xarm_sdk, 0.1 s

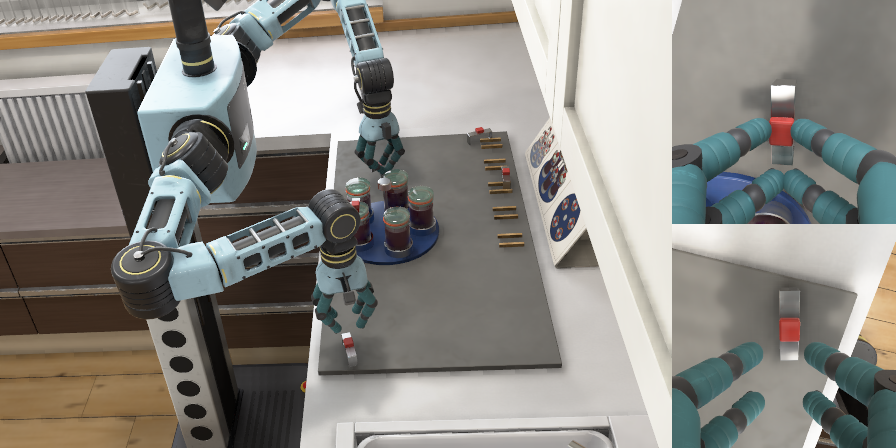R 328 -384 82, 0 0 -100, -97 -24 -1, 25, tips 19 -21 131, 19 21 131, -19 21 131, -19 -21 131. L 385 120 70, 0 0 -100, 89 45 0, 11, tips 18 12 131, 19 -16 131, -19 -7 128, -19 7 128. Base. Camera 456 -1433 1064, -10 80 -59, 99 5 -9
right.set_servo_cartesian([327.9, -384.0, 81.5, -179.7, 0.2, -76.3])
right.set_gripper_position(191)
right.move_thumb(18.8, -20.8, 131.3)
right.move_index(18.6, 20.6, 130.8)
right.move_middle(-18.6, 20.7, 130.7)
right.move_ring(-18.6, -21.3, 130.7)
left.set_servo_cartesian([385.5, 119.8, 70.1, -179.9, 0.2, 116.8])
left.set_gripper_position(86)
left.move_thumb(18.4, 11.7, 130.8)
left.move_index(18.6, -15.7, 130.8)
left.move_middle(-18.6, -6.5, 128.3)
left.move_ring(-18.6, 6.8, 128.3)
base.move(0.0, 0.0, 0.0)

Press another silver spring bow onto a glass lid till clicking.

right.set_servo_cartesian([327.8, -383.9, 81.6, -179.7, 0.2, -76.3])
right.set_gripper_position(193)
right.move_thumb(18.8, -21.0, 131.3)
right.move_index(18.6, 20.4, 131.0)
right.move_middle(-18.6, 21.2, 130.6)
right.move_ring(-18.6, -20.8, 130.7)
left.set_servo_cartesian([390.7, 101.7, 117.5, -179.9, 0.1, 109.8])
left.set_gripper_position(0)
left.move_thumb(18.4, 5.8, 128.6)
left.move_index(18.6, -5.1, 127.0)
left.move_middle(-18.6, -4.1, 127.0)
left.move_ring(-18.6, 4.3, 126.9)
base.move(0.0, 0.2, 0.0)
